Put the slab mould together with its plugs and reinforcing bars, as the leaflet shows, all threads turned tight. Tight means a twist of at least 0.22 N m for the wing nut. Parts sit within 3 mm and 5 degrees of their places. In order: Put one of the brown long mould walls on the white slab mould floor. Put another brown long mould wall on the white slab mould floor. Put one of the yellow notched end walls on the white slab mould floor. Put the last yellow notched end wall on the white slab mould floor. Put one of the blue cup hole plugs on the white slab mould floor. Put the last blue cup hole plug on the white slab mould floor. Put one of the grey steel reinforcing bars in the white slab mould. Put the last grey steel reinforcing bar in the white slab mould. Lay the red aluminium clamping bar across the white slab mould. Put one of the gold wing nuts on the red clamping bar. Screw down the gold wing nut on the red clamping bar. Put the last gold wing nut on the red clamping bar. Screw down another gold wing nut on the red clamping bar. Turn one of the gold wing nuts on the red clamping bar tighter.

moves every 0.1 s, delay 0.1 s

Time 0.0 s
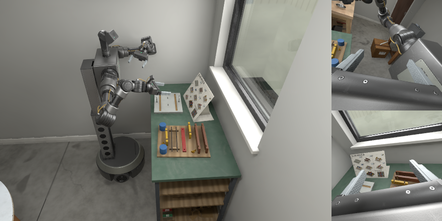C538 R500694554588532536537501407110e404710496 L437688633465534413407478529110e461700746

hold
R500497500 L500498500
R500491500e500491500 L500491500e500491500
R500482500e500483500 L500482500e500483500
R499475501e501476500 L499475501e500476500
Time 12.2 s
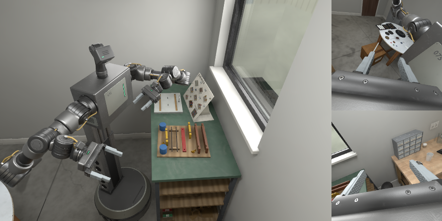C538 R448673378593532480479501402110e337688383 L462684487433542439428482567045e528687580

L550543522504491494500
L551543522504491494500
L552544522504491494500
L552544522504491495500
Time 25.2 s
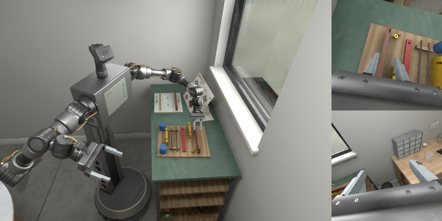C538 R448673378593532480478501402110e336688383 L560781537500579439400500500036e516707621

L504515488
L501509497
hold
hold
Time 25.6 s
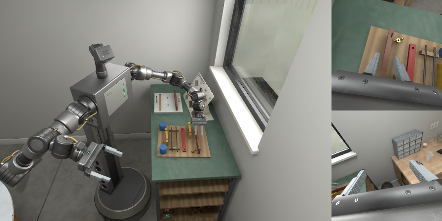C538 R448673378593532480479501402110e337688383 L561785534500579438400500500036e517709617

hold
L500507498
L499515497500501500500
L498523496500501501500
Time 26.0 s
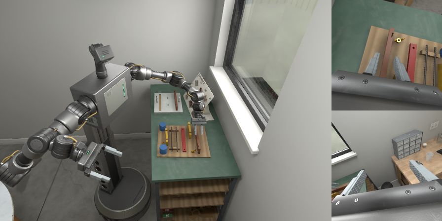C538 R448673378593531480479501402110e337688383 L561787533500579438400500500036e517710616

L498524496
L499521496
L499517497
L499510498
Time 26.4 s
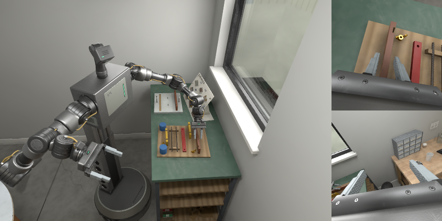C538 R448673378593532480479501402110e336688383 L560796532499579438400499501036e517715611

hold
hold
L500499500500500500464
hold
hold
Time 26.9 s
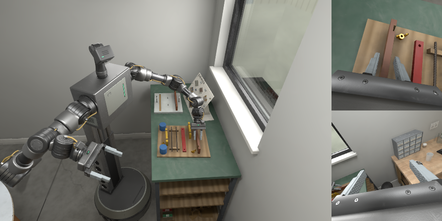C538 R448673378593532480479501402110e336688383 L560797532499579438400500501034e517716611

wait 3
L500500500
hold
hold
L500488500
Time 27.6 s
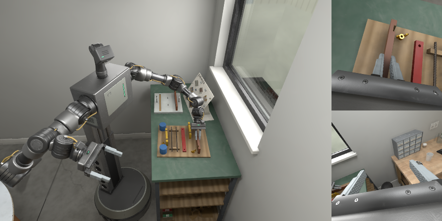C538 R448673378593531480479501402110e336688383 L560797532499579438400499501015e517716611

L500473500
L501456501
L499446503500499500500
L498438510500495500500
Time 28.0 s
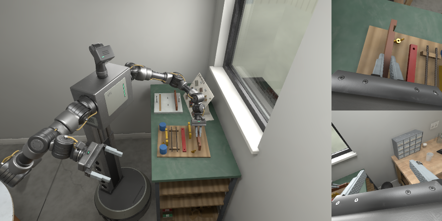C538 R448673378593532480479501402110e337688383 L560785532500579438400500500015e517711614

L496437518500490500500
L495438528500485500500
L493441534500482500500
L493443538500480500500
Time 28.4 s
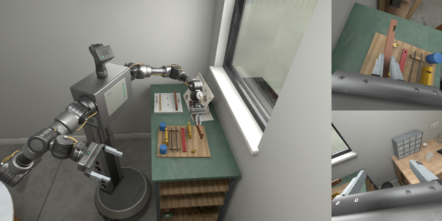C538 R448673378593531480479501402110e336688384 L558758541511579440402500481015e514698632

L493444540499479500500
L493447542499477500500
L493450545500475500500
L493454551500474501500
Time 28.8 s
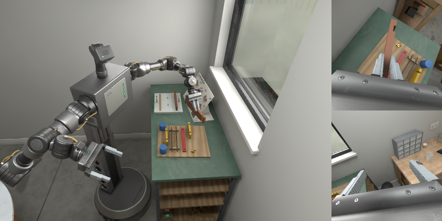C538 R448673378593531480479501402110e336688384 L555737558530579446412500452015e504687648

L495460555500473501500
L496469559500471500500
L497478561500470500500
L498487562500470501500
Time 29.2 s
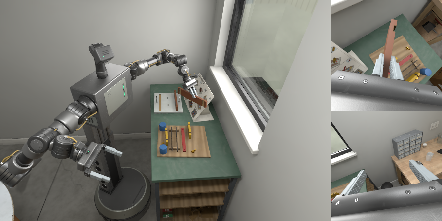C538 R448673378593531480479501402110e336688384 L554724581548578461437500422015e492679660

L498493563500470501500
L497501562501470500500
L495508562501470500500
L494514562500470500500
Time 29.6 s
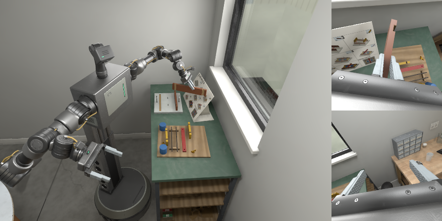C538 R448673378593531480479501402110e336688384 L553723602559578481469500405015e483676666

L492519561500471501500
L490524561500470500500e479496511
L488528559501470500500e483499508
L484530556501470500500e487501506
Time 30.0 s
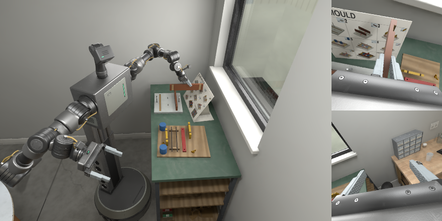C538 R448673378593532480479501402110e337688383 L549733630561578509515500401015e472674673

L481531553500471501500e490498504
L477533551500471501500
L473534549500471500500
L468534545500471500500
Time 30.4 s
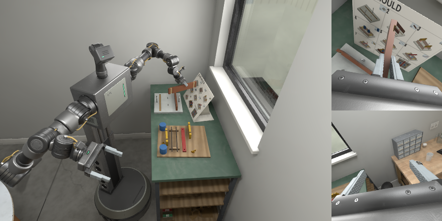C538 R448673378593532480479501402110e337688383 L541746650553579532552499415015e468673674

L463534542500470501500
L457533537500470501500
L452530533500470501500
L446527529500470500500
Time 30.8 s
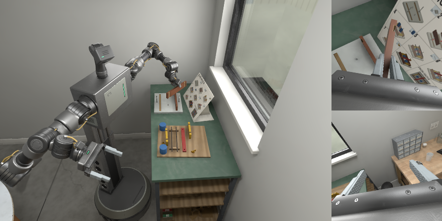C538 R448673378593532480479501402110e337688383 L527758664538579548579499438015e469673674

L440524525500470500500
L436521520500471500500
L434520516500472501500e505499497
L436525513500473501500e507502496
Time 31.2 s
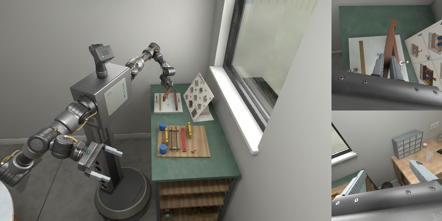C538 R448673378593531480479501402110e336688384 L500768675514579560598499479015e470674673

L442532511500476501500
L462543507500484500500
L484547503499493500500
L497544500499498500500
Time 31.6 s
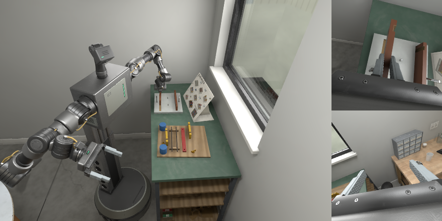C538 R448673378593531480479501402110e337688383 L484784678499578562600500502015e475681671

L500531499
L500517499
hold
hold
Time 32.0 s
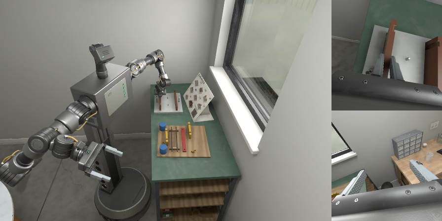C538 R448673378593532480479501402110e337688383 L484793678499579562600500502015e478686669

hold
hold
L500501498498500500500
L499503496497499500500
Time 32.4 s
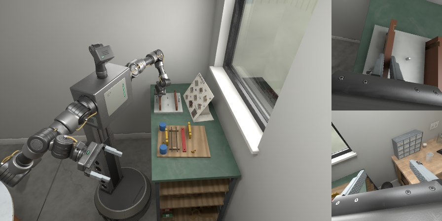C538 R448673378593531480479501402110e337688383 L484793678499579561600500502015e478686669

L498504497
L499505499
L499504502
L500503503
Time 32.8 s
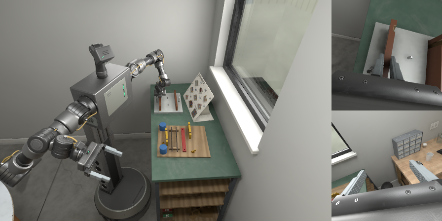C538 R448673378593531480479501402110e337688383 L483795678498580560600500503015e478686669

L500502502500500500500
L500502500501500500500
L500503498502500500500
L500503498
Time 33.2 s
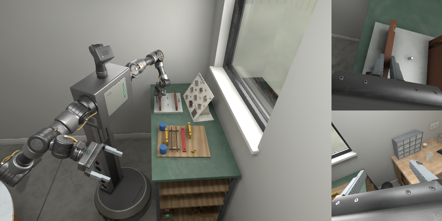C538 R448673378593531480479501402110e337688383 L483796678498580560600500503015e478687669

L500502499
hold
hold
L500500499500500500510
L500500500500500500507
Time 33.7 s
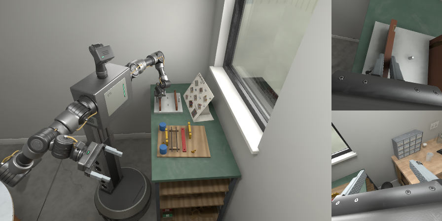C538 R448673378593532480479501402110e337688383 L483797678498579561600500503015e479689668

hold
hold
L500498500
L500487500
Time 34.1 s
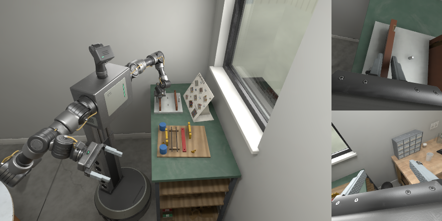C538 R448673378593532480479501402110e337688383 L483796678498579561600500503022e479689669

L501475499500501500514
L505462494500505500500
L510457486500512500500
L517466477500520500500
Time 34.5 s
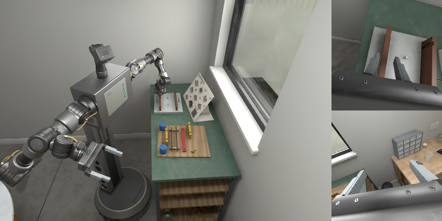C538 R448673378593531480479501402110e337688383 L485786676501579561600500498036e476683670

L522482470500526500500
L526494465500529500500
L527499464501530500500
L527501464500530500500
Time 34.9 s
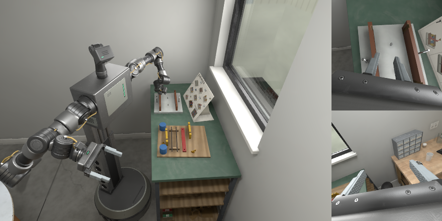C538 R448673378593531480478501402110e337688383 L493778664522579557593500464036e477682670

L525501464500530500500
L520500469500525499500
L515500473500521499500
L513500478500518500500e486480509
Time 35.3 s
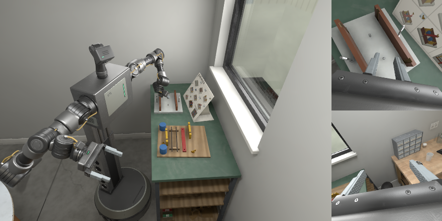C538 R448673378593532480479501402110e337688383 L502779651541579545574500433036e478685669

L513500478499517500500e481475510
L514499479499516500500e482480508
L513498479499516500500e487487506
L514497479499516500500
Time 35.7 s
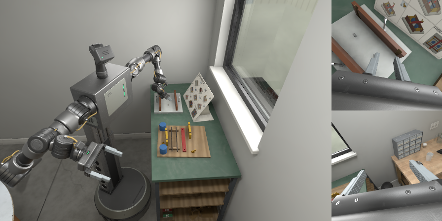C538 R448672378593531480479501402110e337688383 L508779642551579534555500416036e472677673

L517498475499519500500
L521498469499525499500
L524499463500529499500
L524498462500530499500
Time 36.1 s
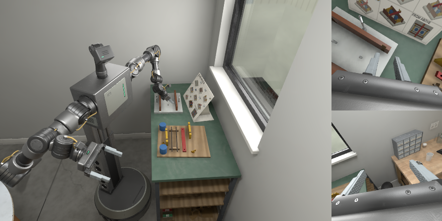C538 R448673378593532480479501402110e337688383 L514779630559579516526500404036e472678673

L524499461499530499500
L522499461499530499500
L521500461499531500500
L520500462500530500500
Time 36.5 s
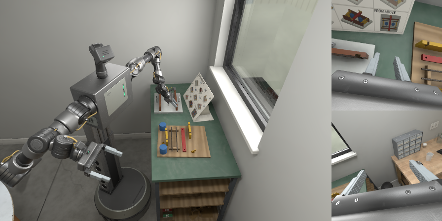C538 R448673378593532480479501402110e337688383 L522779617561579494491500400036e473679672

L520500462500530500500
L519500461500530500500
L519499462499530500500
L518499462499530500500
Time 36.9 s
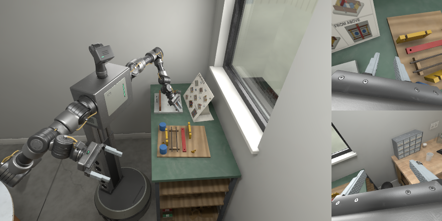C538 R448673378593532480479501402110e337688383 L531779599552579467447500415036e478683670

L518499462500530500500
L518500463500529500500
L517500464500529500500
L517500464500530500500
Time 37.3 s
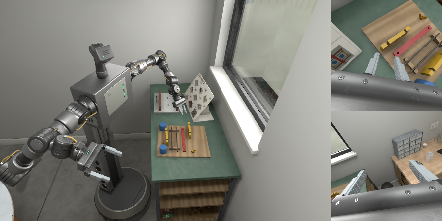C538 R448673378593531480479501402110e337688383 L537779586537579451420500439036e483688666

L517500463500530500500
L517501464500529501500e534514470
L516504466500528500500
L515510469500527500500
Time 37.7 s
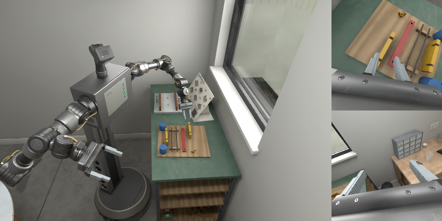C538 R448673378593532480479501402110e337688383 L544779572514579440403499476036e494695657

L510518477500520500500
L505522487500511500500
L501519497
L499510501
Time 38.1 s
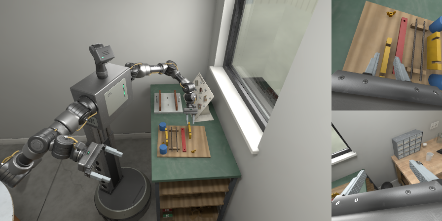C538 R448673377593532480479501402110e337688383 L547786564499579438400499500036e505700644

hold
L500500500
hold
hold
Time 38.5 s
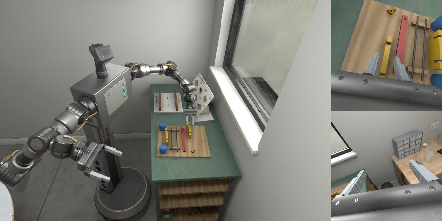C538 R448673378593531480479501402110e337688383 L547787564500579438400500500036e505701643

L500502499
L499512497
L499522493
L499528491
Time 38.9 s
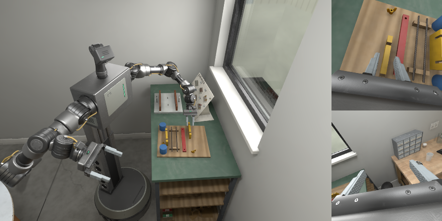C538 R448673378593531480479501402110e337688383 L547792563500579438400500500036e506704641

L499526490500501500500
L499517495
hold
hold
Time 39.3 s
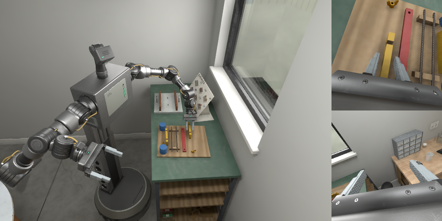C538 R448673378593532480479501402110e337688383 L547799560499579438400499501036e507708637

L500500500500500500464
L500500500
hold
hold
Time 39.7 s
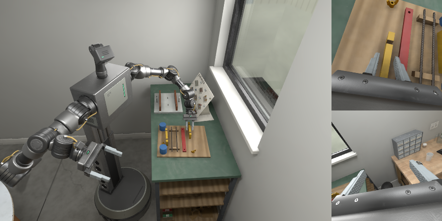C538 R448673378593531480479501402110e337688383 L547799560499579438400499501036e507708637

hold
hold
hold
hold
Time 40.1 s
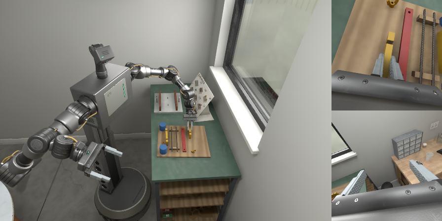C538 R448673378593531480479501402110e337688383 L547799560499579438400499501015e507708637

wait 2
L500487500
L500473500
L500456501500499500500
L498447504500497500500
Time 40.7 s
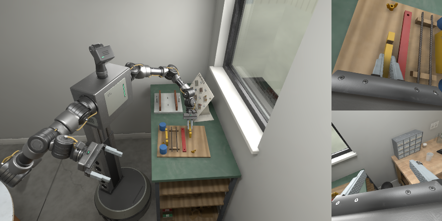C538 R448673378593532480479501402110e337688383 L547794560499579438400500501015e507706639

L491451518500489500500
L482462533500481500500
L477478545500474500500
L475490549499472500500
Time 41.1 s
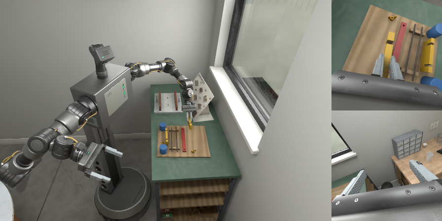C538 R448673377593532480479501402110e337688383 L543775569511579440402500482015e495693656

L475498551499470500500
L475500550500471500500
L475500550500470500500
L474500551500470500500
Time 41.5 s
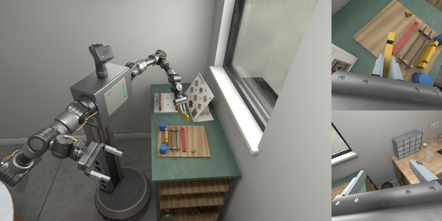C538 R448672378593531480479501402110e337688383 L534773587531579447414500449015e482685667

L474500553500470500500
L474500553500471500500
L473500553500470500500e476479508
L473500552500470500500e478482507
